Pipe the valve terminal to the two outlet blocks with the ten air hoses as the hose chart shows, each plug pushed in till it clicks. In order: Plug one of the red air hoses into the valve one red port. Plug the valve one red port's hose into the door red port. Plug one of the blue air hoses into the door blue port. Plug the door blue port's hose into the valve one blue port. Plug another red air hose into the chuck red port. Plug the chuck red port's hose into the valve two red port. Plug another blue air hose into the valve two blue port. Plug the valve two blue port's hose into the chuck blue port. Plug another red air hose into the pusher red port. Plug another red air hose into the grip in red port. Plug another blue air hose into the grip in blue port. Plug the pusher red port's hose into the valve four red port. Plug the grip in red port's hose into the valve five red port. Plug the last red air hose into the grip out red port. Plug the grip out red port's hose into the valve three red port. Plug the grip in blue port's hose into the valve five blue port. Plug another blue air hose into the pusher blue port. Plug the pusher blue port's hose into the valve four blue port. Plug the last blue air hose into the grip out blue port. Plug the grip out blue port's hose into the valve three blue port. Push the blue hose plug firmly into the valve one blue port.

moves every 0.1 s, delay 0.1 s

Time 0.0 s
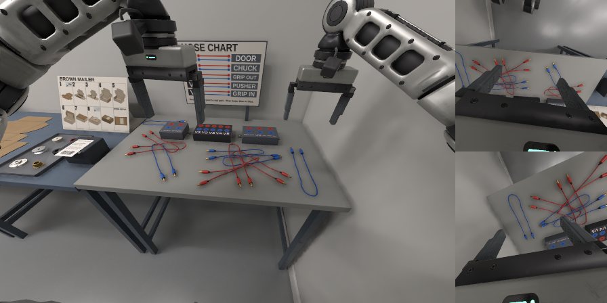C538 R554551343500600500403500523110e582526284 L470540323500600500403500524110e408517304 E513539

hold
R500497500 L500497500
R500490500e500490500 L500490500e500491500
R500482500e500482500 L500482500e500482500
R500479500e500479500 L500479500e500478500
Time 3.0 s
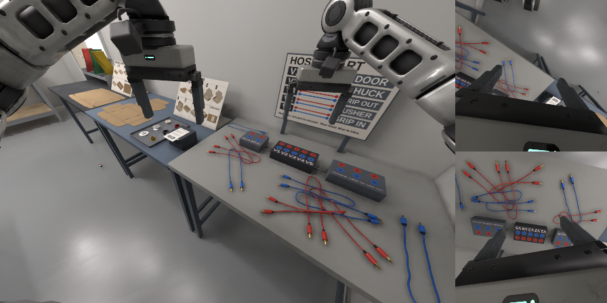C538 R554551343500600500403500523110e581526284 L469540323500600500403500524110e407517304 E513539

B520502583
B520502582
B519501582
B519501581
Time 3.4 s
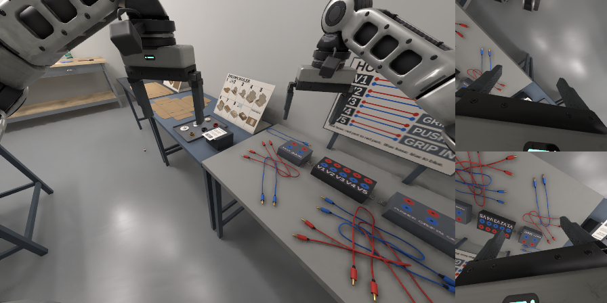C538 R554551343500600500403500523110e581526284 L469540323500600500403500524110e408517304 E513539

B519501580
B519502577
B518502574
B517501571
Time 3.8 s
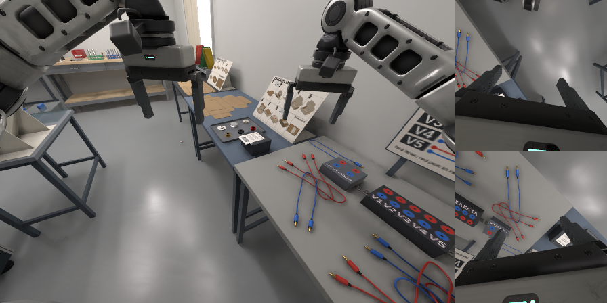C538 R554551343500600500403500523110e579526287 L469540323500600500403500524110e405517302 E513539

B515501568
B514501563
B514501558
B513500553
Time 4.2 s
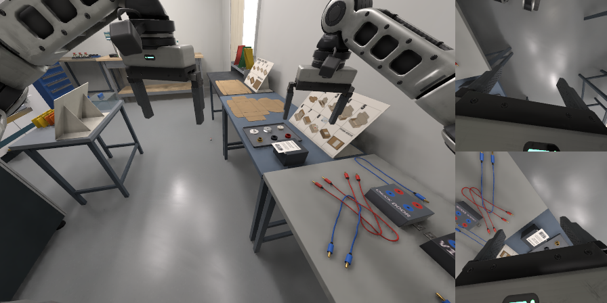C538 R554551343500600500403500523110e581526284 L469540323500600500403500524110e408517304 E513539

R501500500 B511500547
B510500541
B508500535
L501500500 B507500529
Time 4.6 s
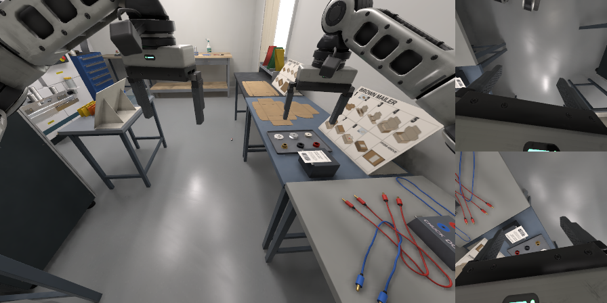C538 R554551343500600500403500523110e581526284 L469540323500600500403500524110e408517304 E513538

B505500522
R501500499 B503500515
L501500500 B502500507
B501500500
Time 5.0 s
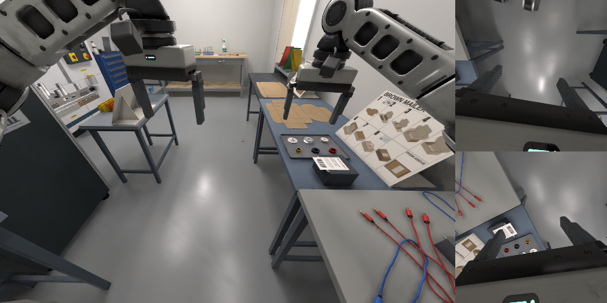C538 R554551343500600500403500523110e582526284 L470540323500600500403500524110e408517304 E513539

B502500493
B503500487
B505500480
R501500500 B506500473
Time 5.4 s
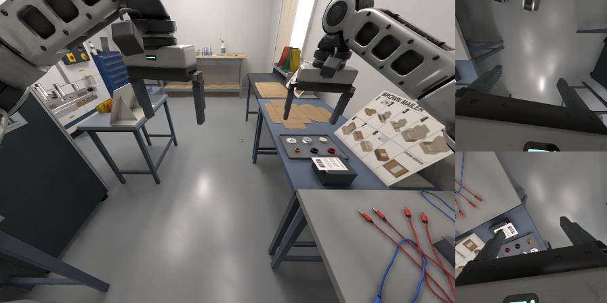C538 R554551343500600500403500523110e582526283 L470540323500600500403500524110e409517305 E513538

L501500501 B508500466
R501500500 B509500460
B511500454
R501500500 B512499448
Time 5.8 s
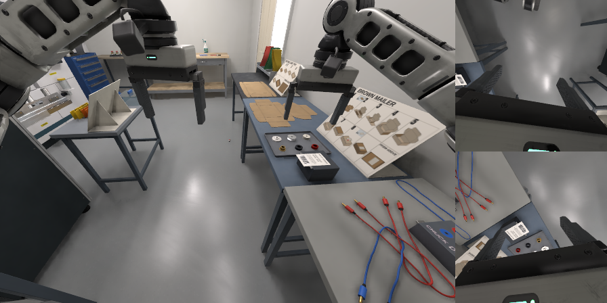C538 R554551343500600500403500523110e583526282 L470540323500600500403500524110e410517307 E513538

B513499442
B514499437
B516499433
L501500500 B517499430
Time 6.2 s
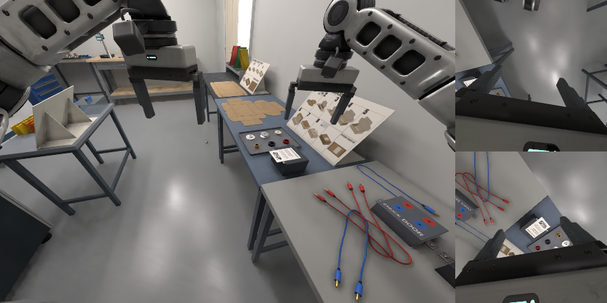C538 R554551343500600500403500523110e584526282 L470540323500600500403500524110e411517308 E513538

R501501500 B517499426
B517499423
B518499421
B519499419
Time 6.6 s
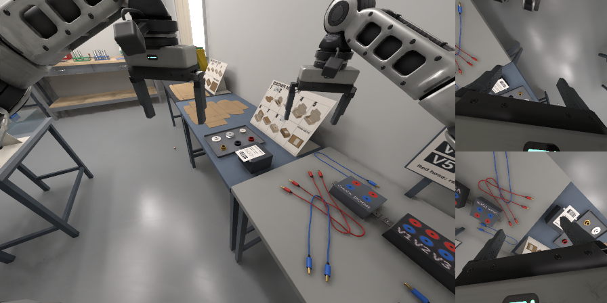C538 R555551343500600500403500523110e584526282 L470540323500600500403500524110e411517308 E513539

B519498418
B519498417
B519499417
B519499418
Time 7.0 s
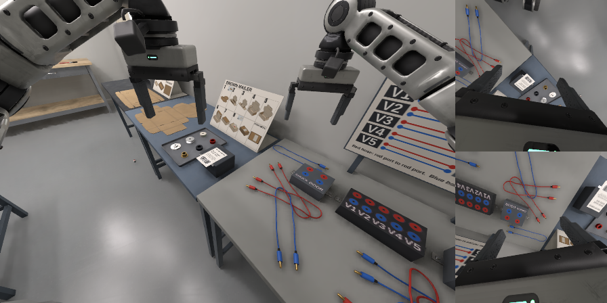C538 R555551343500600500403500523110e582526283 L470540323500600500403500524110e408517304 E513539

B519498419
B518498421
B518499423
B517499426
